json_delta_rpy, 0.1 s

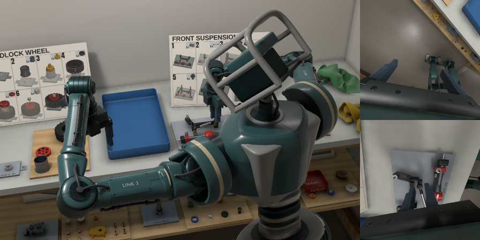R 485 -226 68, 0 0 -100, -98 19 0, 24. L 339 372 308, 0 0 -100, 0 -100 0, 110. Base. Camera -733 849 1213, 65 -49 -58, -61 -79 -3

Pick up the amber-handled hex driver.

{"right": {"position": {"x": 0.0, "y": 0.0, "z": 6.5}, "grip": 0.36}}
